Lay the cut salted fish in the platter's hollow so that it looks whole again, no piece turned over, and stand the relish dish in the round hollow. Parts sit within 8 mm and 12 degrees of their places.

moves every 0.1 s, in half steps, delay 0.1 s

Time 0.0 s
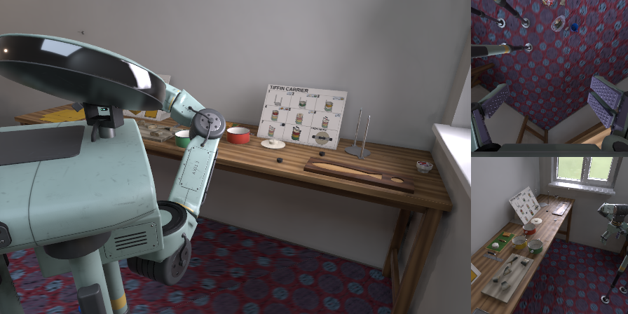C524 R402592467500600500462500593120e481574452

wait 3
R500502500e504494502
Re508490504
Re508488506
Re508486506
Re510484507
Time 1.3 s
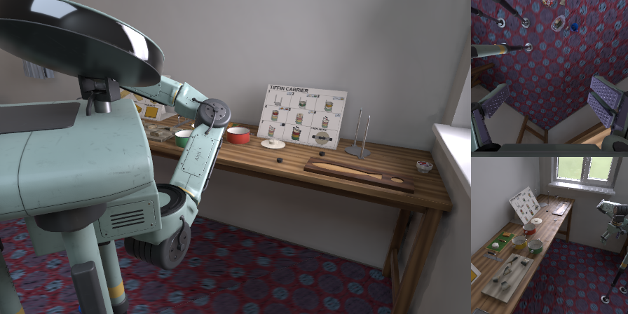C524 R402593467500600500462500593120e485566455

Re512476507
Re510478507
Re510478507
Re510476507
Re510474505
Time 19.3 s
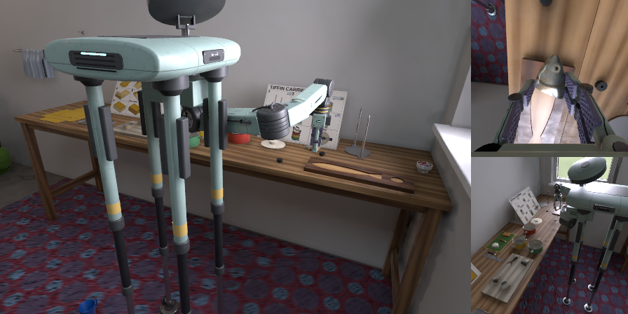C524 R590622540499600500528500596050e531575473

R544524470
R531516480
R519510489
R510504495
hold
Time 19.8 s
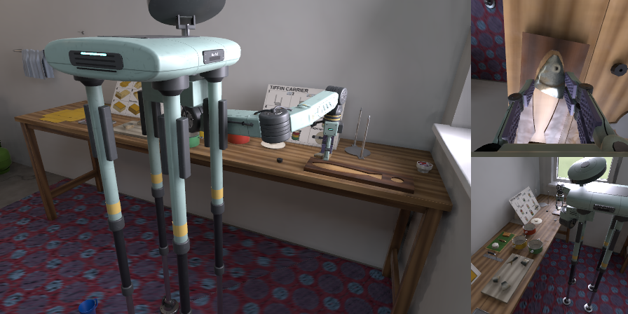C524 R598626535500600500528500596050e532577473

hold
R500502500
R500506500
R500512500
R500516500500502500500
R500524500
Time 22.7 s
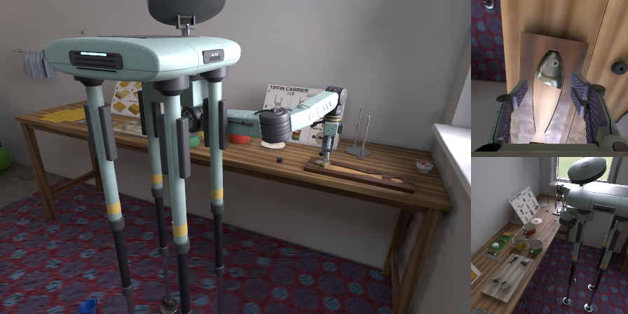C524 R598623535500600500530500595072e532575474

hold
R500500500
hold
R496498502
R492492506
R485482513
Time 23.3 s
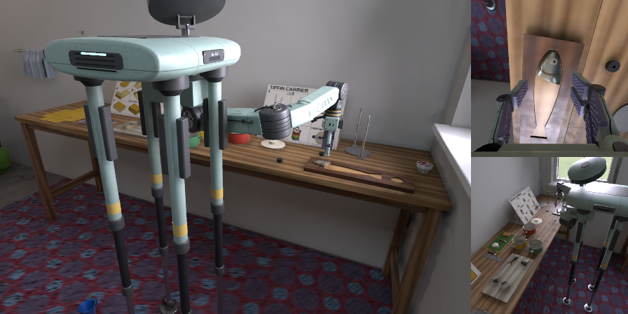C524 R597621536500600500530500595072e533574474

R473470521
R462462530500502500500
R450458541500504500500e486446503
R436460549500504500500e484438505
R427468554500506502500e488460505
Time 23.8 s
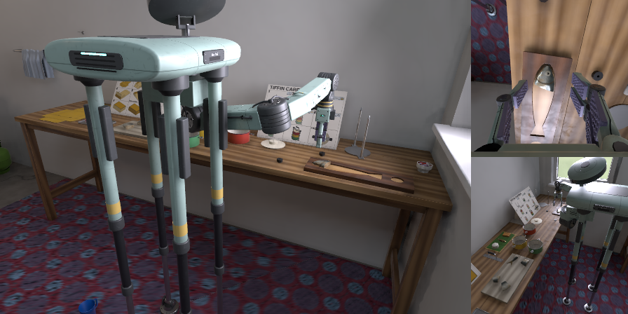C524 R587612544501600500532500595072e530564475

R421480556502506502500
R421490556500506502500
R419494556500508502500
R417498556500508502500e511496511
R417500556502506502500
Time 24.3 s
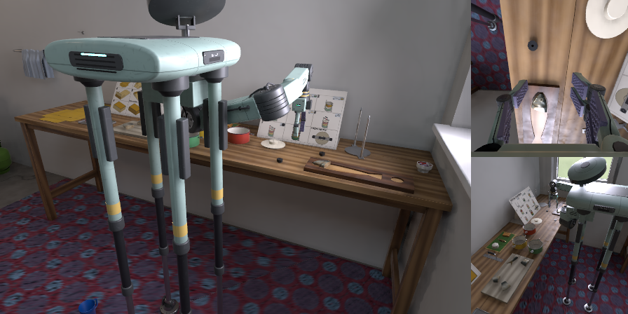C524 R564608559501600499538500593072e530559477

R417502556502506502500
R417500556500508502500
R417500558500508502500
R419500558502508500500e522484541
R417500556502508502500e537508550
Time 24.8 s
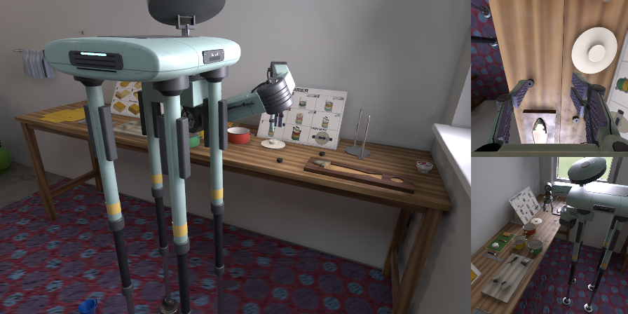C524 R541608574500600499544500590072e534554485

R415500556502506502500e543514558
R417502554500506502500e535498562
R413500555500508502500e538500574
R415500552502508500500e536502578
R416500550502506502500e535508588
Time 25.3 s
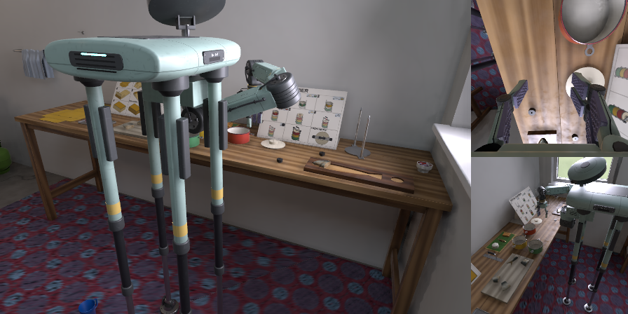C524 R517608588501600500551500586072e544554505

R414500548500506502500e529500593
R412502549500506502500e525504603
R412500547502506502500e515500605
R410500545502508502500e510506614
R410500543500508500500e500498614
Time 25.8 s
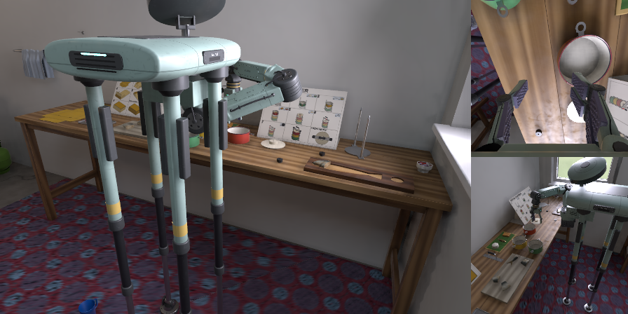C524 R493608601500600500556500583072e549554534

R408500541500506500500e492502619
R410500539502506502500e482500613
R408500539502508502500e476508615
R410502537500508502500e466506612
R408502537500506502500e456512614
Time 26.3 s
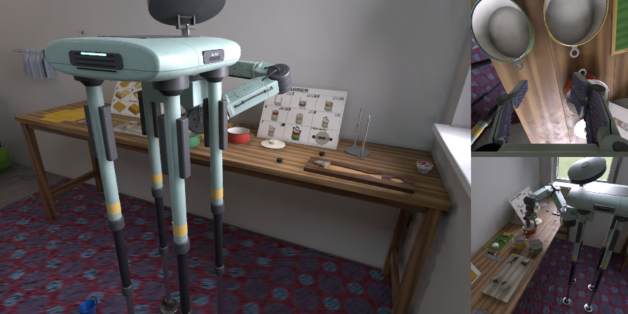C524 R467608611500600500562500579072e542554566

R410502535502506500500e449502601
R406502533502506500500e443506599
R406500533500506502500e435512595
R408498533500508502500e430500582
R408498533502508500500e424486570
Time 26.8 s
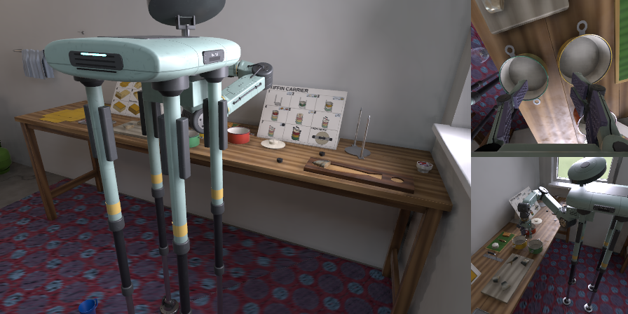C524 R442608620500600499566500575072e524556593

R404496533502506500500e418500572
R406498533502506502500e420520570
R406502533502506502500
R406500533502506502500
R408500533500506502500
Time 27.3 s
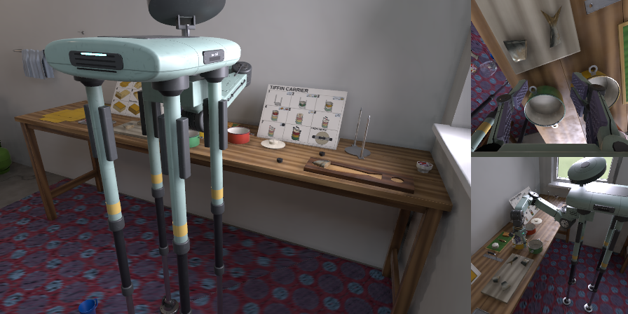C524 R415608629501600500571500570072e500556610

R410502535500508502500
R410502535502508500500
R404500533502506500500
R406502533502506502500
R408508533502506502500
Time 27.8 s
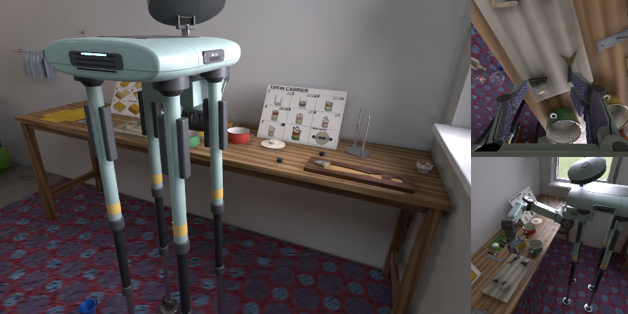C524 R389608637501600499576500566072e473556617

R410516533502506502500
R410524533502506502500
R413532531502508502500
R419538528502506502500
R431540526502504502500
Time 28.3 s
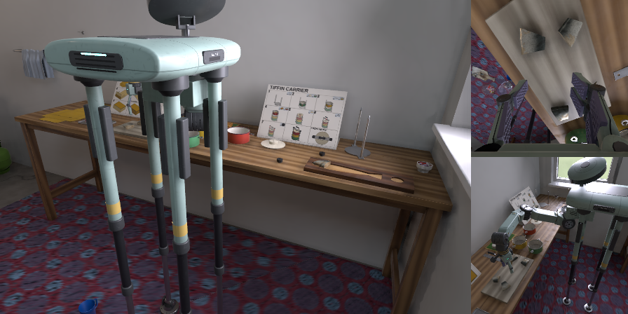C524 R363615644501600499580500560072e446562617

R447538519502504502500
R461528516
R477518511502502502500
R488510507
R496506504
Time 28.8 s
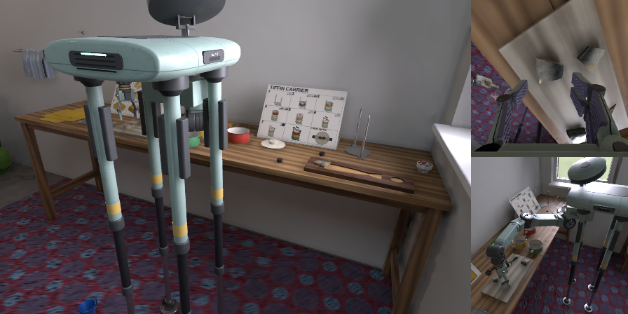C524 R351623648500600499581500558072e435567616

hold
hold
hold
hold
R500504500
R500512500
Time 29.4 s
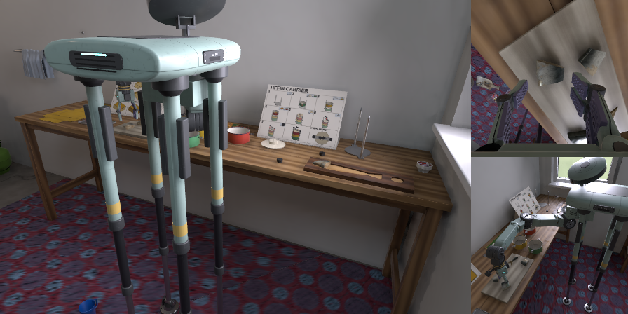C524 R351623648500600500581500558072e435568616

R502524500500502500500
R502532500
R502536498500502500500
R500534498
R500526498
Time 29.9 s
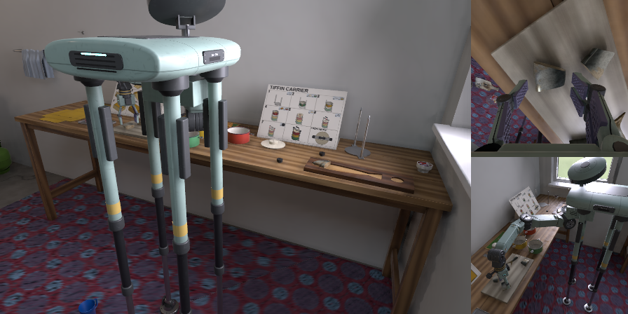C524 R352631648500600500582500557072e436571617

R500516500
R502508500
hold
hold
R500500500500502500477
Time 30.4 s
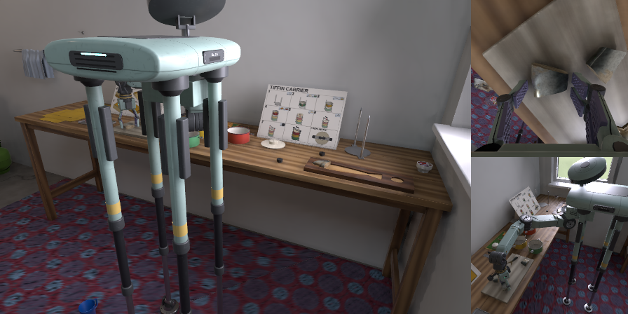C524 R352634648500600500582500557072e437572617

hold
hold
hold
hold
hold
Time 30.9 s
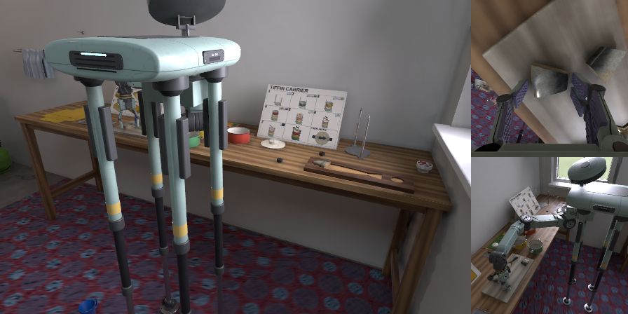C524 R352634648500600500583500556067e437572617

hold
hold
hold
hold
hold
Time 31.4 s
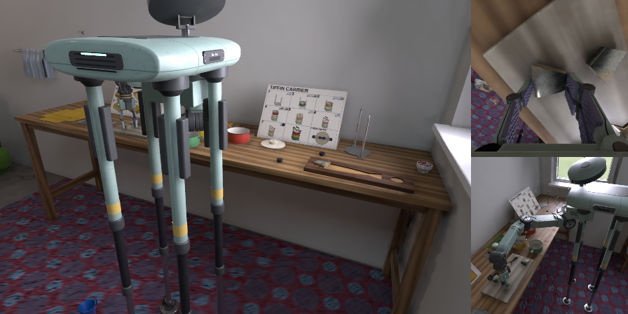C524 R352634648500600500583500556053e437572617

hold
R500492500
R500480500
R502462500
R504446500
R510428497
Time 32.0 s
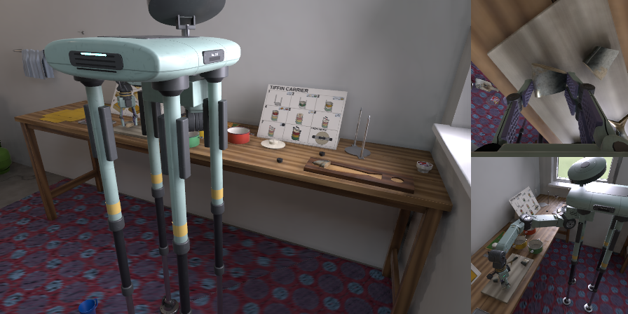C524 R352628648500600500583500556053e437568617

R520416493
R543420486500498498500
R565434479500496498500
R585458474500496500500
R597480469498494500500
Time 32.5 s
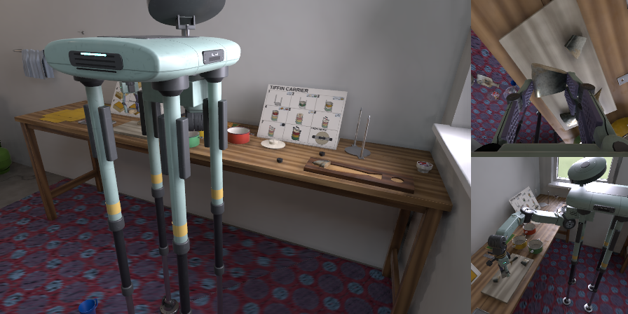C524 R363608645500600501582500558053e452557617

R602494467
R600500467496496498500
R600502467498494498500e602500491
R600500465498494498500
R604500465498494498500
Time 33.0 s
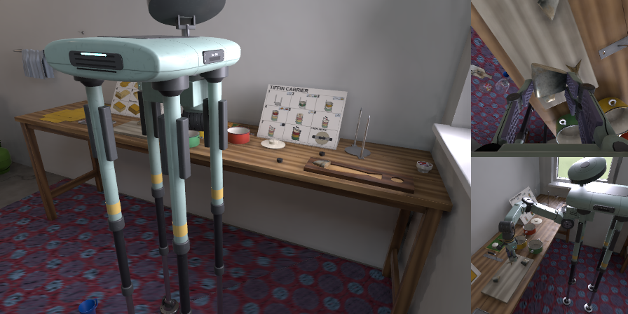C524 R391607636500600501579500562053e482554615

R600500465
R602502465498496500500
R602500465498494500500
R602500465498494498500
R600500467498494498500
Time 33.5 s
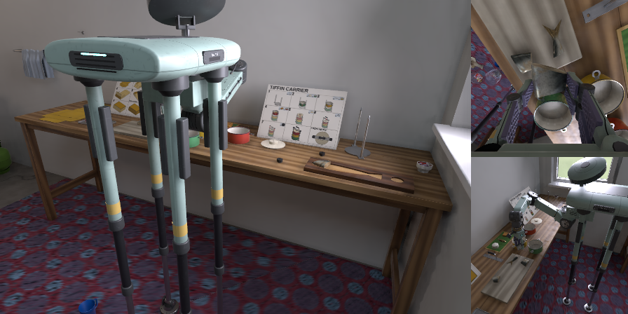C524 R420606627499600501576500565053e510555604

R602500467498494498500
R603498469498496500500e585528438
R604498467498496500500
R602500465498494498500
R602502465498494498500
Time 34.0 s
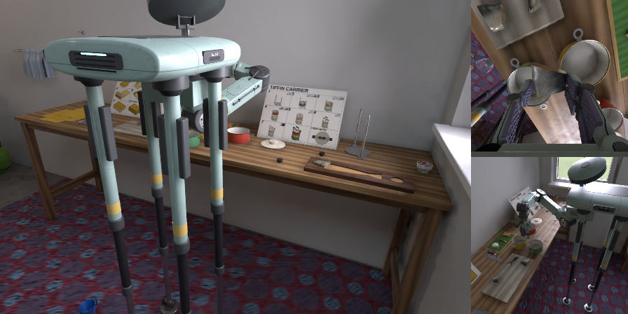C524 R448606618499600501573500569053e534562585

R600504467498496500500e565506397
R602504463498496500500e560504385
R600500459500494498500e548504383
R598502457500494498500e538504380
R596502457498494498500e530500374
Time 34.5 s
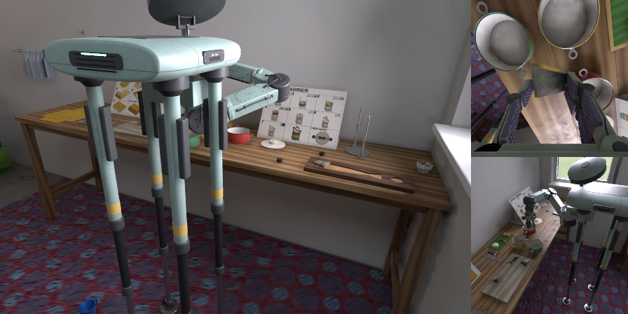C524 R476606608500600501569500572053e550564555

R598502455498494500500e517498369
R596502455500496500500e503490366
R596502453500496498500e497500372
R594500451500494498500e486500383
R594502451498494500500e476490381
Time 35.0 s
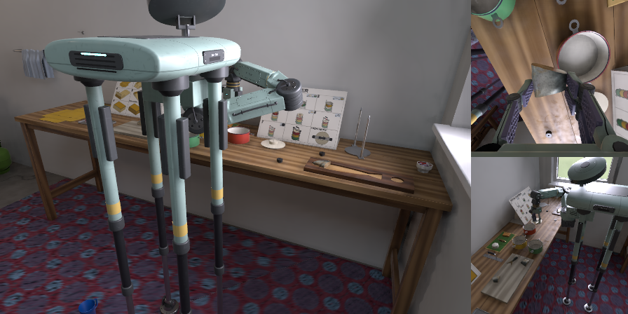C524 R503607596500600501565500576053e551564519

R593504449498496500500e471494395
R593504447500496498500e465498404
R589504447500494498500e463498414
R589504445500494498500e464504426
R589504443500494498500e460496432
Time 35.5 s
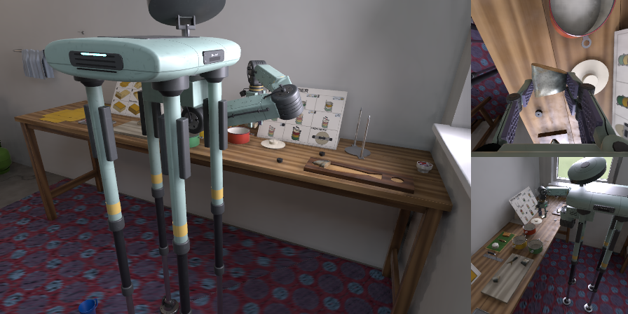C524 R529608582499600500561500579053e542565492

R587504441500494498500e463500442
R587504439498494498500e469510450
R587504439500494498500e464494456
R589504439500496500500e468492464
R589502439500496498500
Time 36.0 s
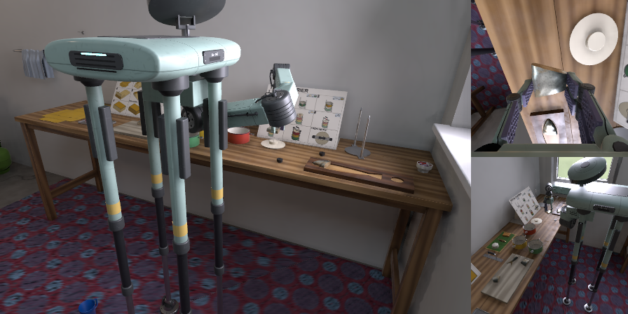C524 R553610566499600500557500582053e533564478

R589506439500494498500
R589506439498494498500e487500487
R587506441498494498500e486480493
R587504441500494498500e494492496
R587506441500494498500
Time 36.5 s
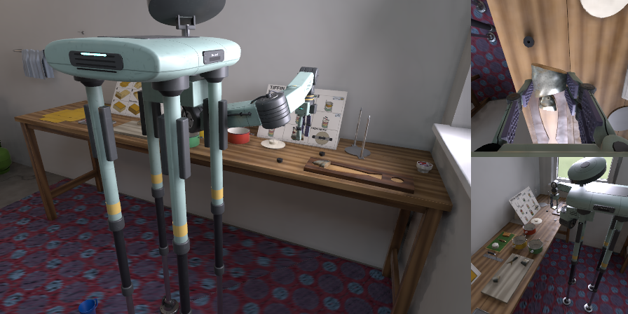C524 R578611549500600500552500585053e530565474

R585516446500494498500
R582526450
R576538454500496498500
R566548461
R551550471498496498500
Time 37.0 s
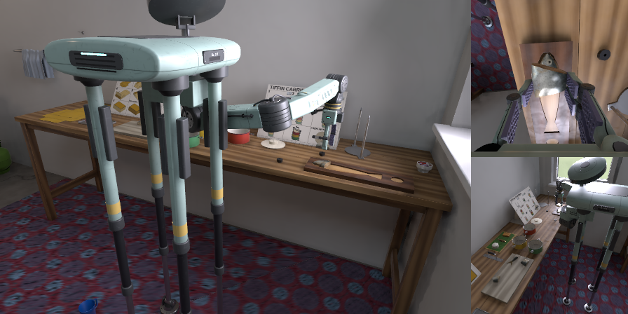C524 R600618534499600501548500588053e533571476

R535546482
R524534491
R514522497
R506510500
hold
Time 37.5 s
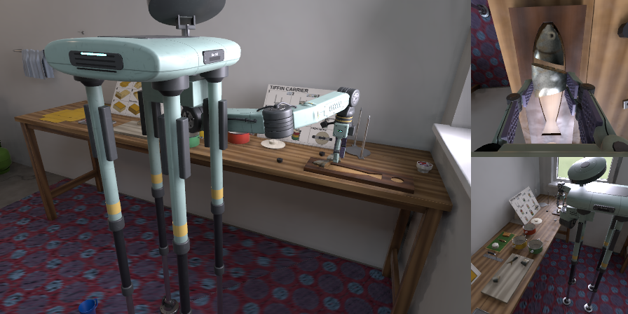C524 R608627530500600500547500588053e535576477

hold
R500502502
R500506502
R498510500
R498514500
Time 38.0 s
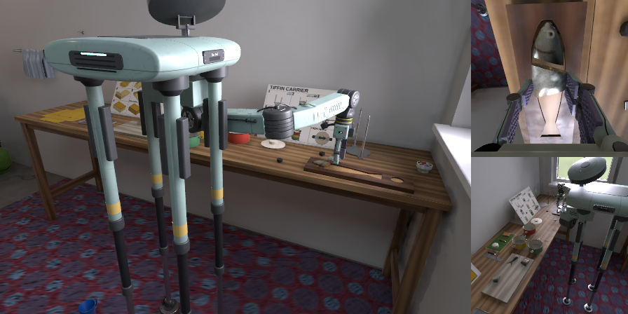C524 R608629530500600500547500588053e535576477

R498520500
R498524502
R498524502
R498518502
R498512500
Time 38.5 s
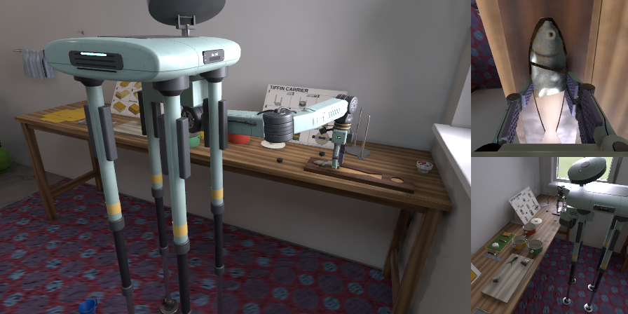C524 R608634531500600500547500588053e535579477

R498508500
hold
hold
R500502500500500502519
hold
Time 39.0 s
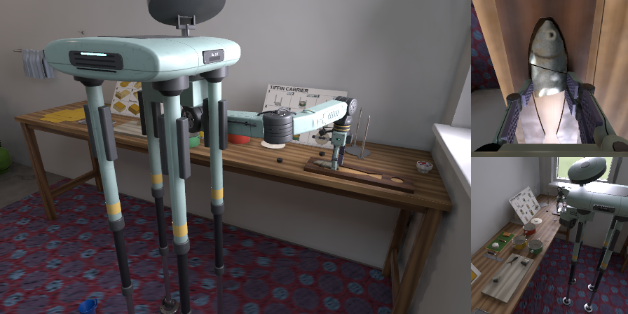C524 R607635531500600500547500588054e535579476

hold
hold
hold
hold
R500498500
R500492500
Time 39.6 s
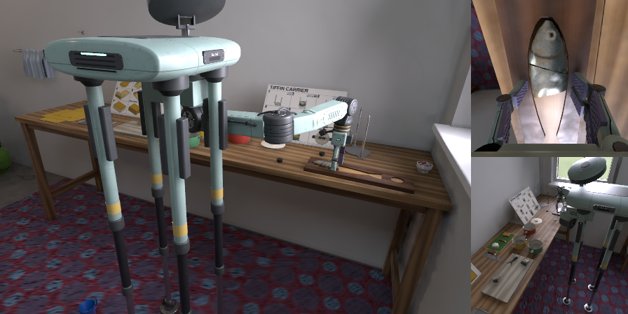C524 R607635531500600500547500588072e535579477

R500484500
R500474500
R500462500
R500448500
R500442500
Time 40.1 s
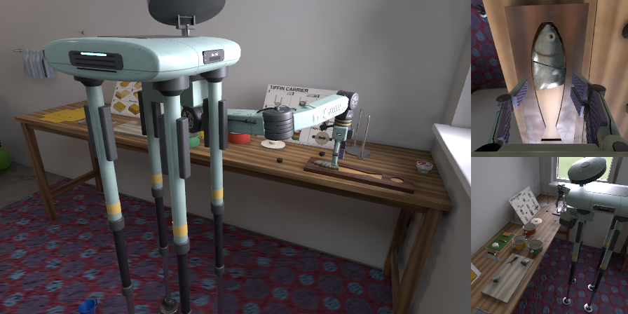C524 R607627531500600500547500588072e535575477

R500462500
hold
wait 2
R500500500
R498496502
R492492506500498500500
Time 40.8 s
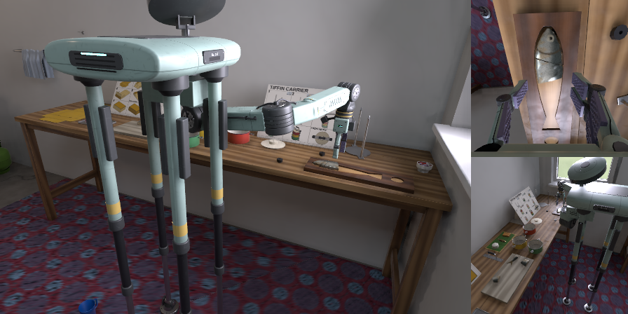C524 R607622531500600500547500588072e535573478

R483482513500496498500
R471472522500494498500
R458462530500492500500
R446456539500490502500
R432458548500486502500
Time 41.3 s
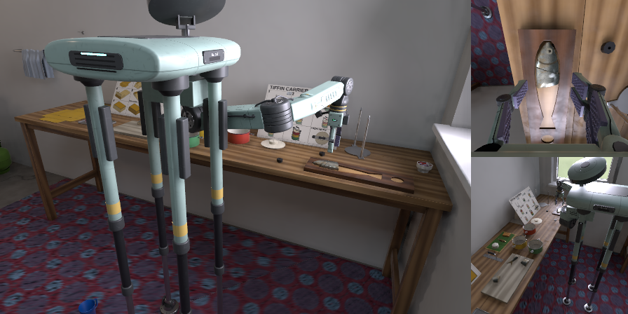C524 R599614537501600500542500591072e533568476

R421466556500484502500
R413478559500482500500
R413490559500482502500
R411496561502482502500
R411500563502482502500
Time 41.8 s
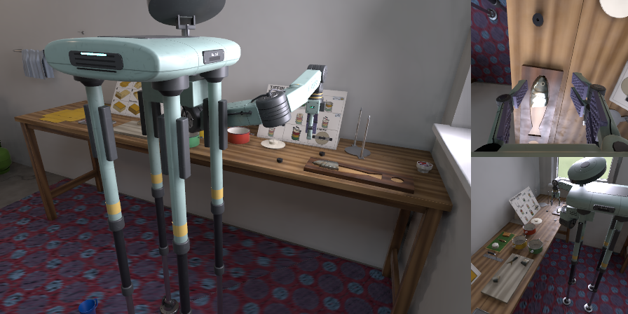C524 R576608552501600499527500596072e531564476

R411500561500482502500
R411500561500482502500
R409502563500482502500e515484525
R411502563500482502500e518480531
R411500563502482502500
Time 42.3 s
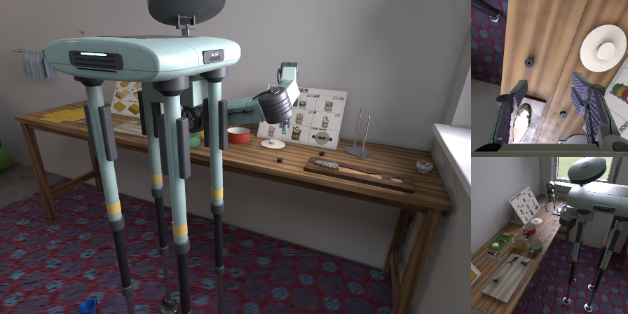C524 R551608568501600499510501599072e534560482

R411500559502484502500
R409498559500484502500
R409498559500482502500
R407498559502482502500e525476565
R405500555502482502500e532490574
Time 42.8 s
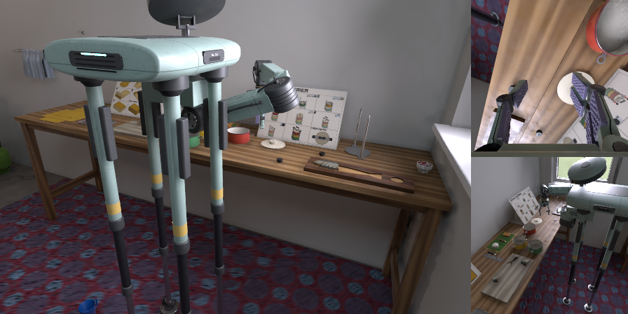C524 R526607584501600500494501600072e541554497

R407500551500482502500e539506586
R405502551500480502500e533500594
R404502547502482502500e531512605
R404502543502482502500e523506605
R402502541500482502500e514500613
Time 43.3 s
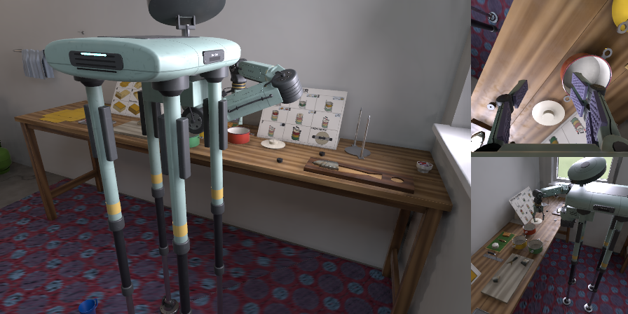C524 R499608596501600500476500597072e549554525

R398500539500482502500e504504624
R396500537500480502500e492498625
R396500535502480502500e483504631
R396500533502482502500e473506630
R397500529500482502500e463516630
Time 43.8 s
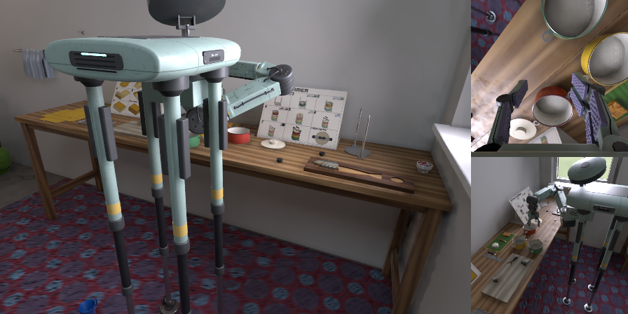C524 R471608606501600500459500591072e544554560

R395500527500482502500e450508623
R395500525500482502500e440496609
R395498521502480500500e432510612
R393500522502480502500e423512604
R393502522500482502500e416498588
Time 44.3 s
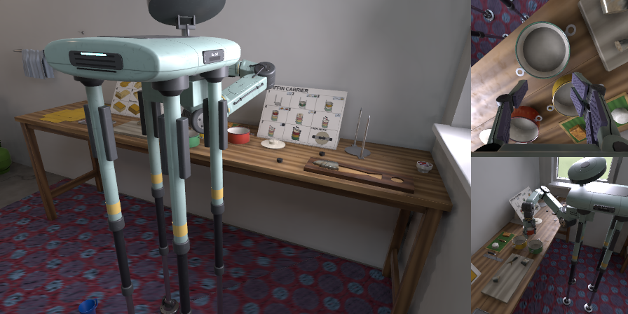C524 R442608612501600500444500583072e526556592

R395502521500482500500
R395504521502480502500
R397508521502480502500
R405522521502482502500
R419542518502484502500
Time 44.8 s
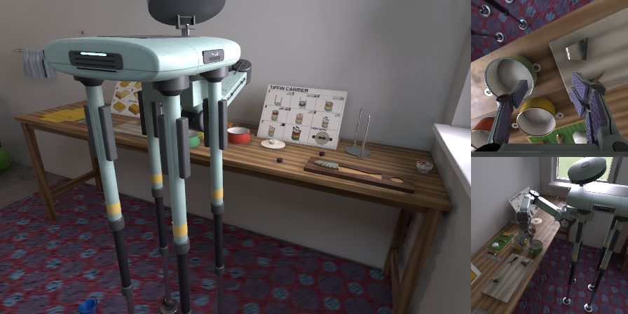C524 R413610617501600500430501571072e499555610

R439552515500488502500
R459550512500492502500
R474542509502494502500
R484530505502496502500
R492518502
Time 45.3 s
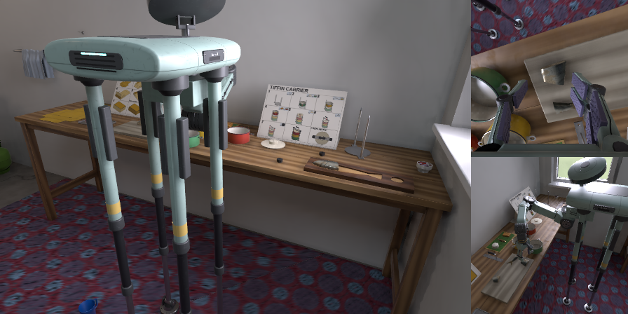C524 R399622620500600500423500564072e489560616

hold
hold
hold
R500500500
R500502500500500500496
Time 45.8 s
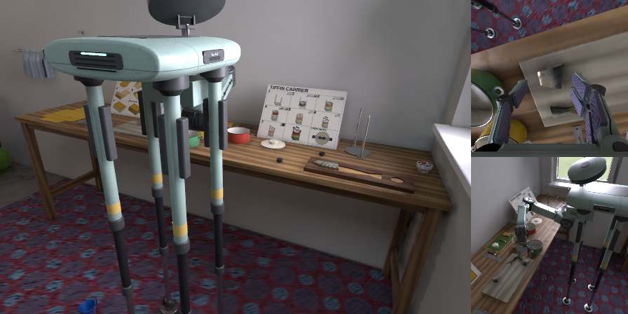C524 R398623620500600500423500564072e489561616

R500506500
R500512500
R500522502500502500500
R500530502
R500532502500502500500
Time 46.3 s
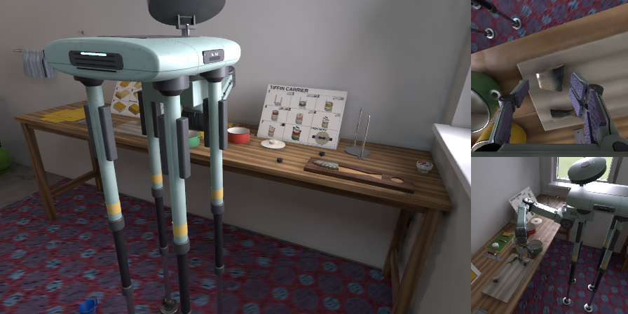C524 R398628620500600500424500565068e489563616

R500534502500502500500
R500526502500502500500
R500516500500502500500
hold
R500502500
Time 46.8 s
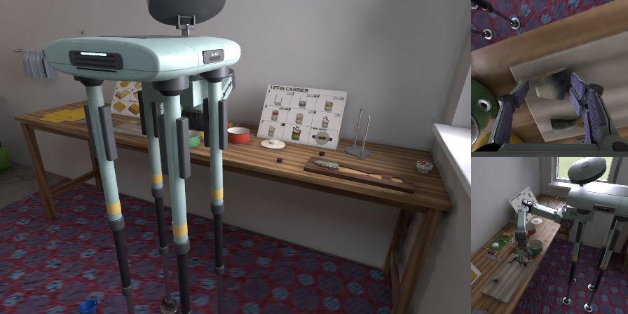C524 R398634621500600500425500566068e488565617

R500500500500500500477
hold
hold
hold
hold
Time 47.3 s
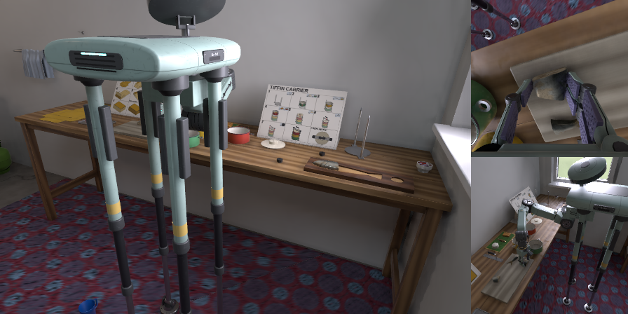C524 R398634621500600500425500566051e488565617

hold
hold
hold
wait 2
R500492500
R500480500
